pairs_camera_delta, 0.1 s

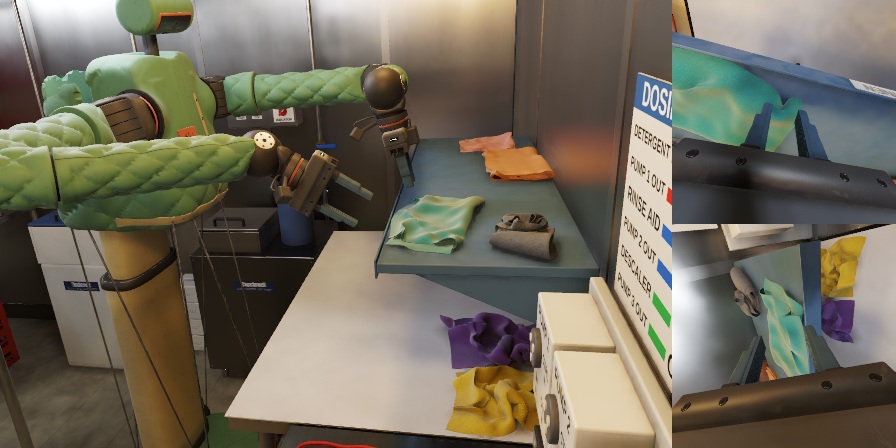R 42 -30 1020, 88 47 7, -46 81 36, 50. L 164 -99 1226, 30 91 29, 20 -35 91, 30. Base. Camera 1646, -8 -94 -34

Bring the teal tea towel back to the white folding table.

R: position x=+0 y=+0 z=+0 rotation rx=-0.1 ry=+0.0 rz=+0.0 | L: position x=+9 y=+8 z=-1 rotation rx=+0.4 ry=+0.0 rz=+2.1 | base forward=+0 left=+0 turn_left=+0.0
